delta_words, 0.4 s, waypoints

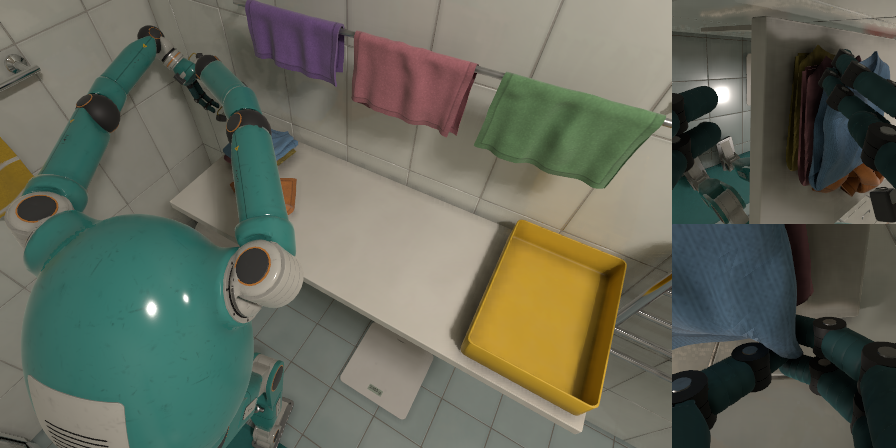R -260 741 976, 33 90 28, -77 8 64, 0, tips 0 -4 143, 12 6 146, -12 3 144. L -380 696 1022, 65 73 -20, 63 -67 -39, 76, tips 0 47 146, 12 -46 147, -12 -46 147. Base. Camera 1667, -2 79 61, 100 2 0

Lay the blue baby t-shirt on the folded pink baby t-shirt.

R left 6 down 1 away 5 tipaway 1 tipleft 2 open 3t500491502i500506501m500509502 L right 0 open 1t500500500i500500500m500500500 B500500500
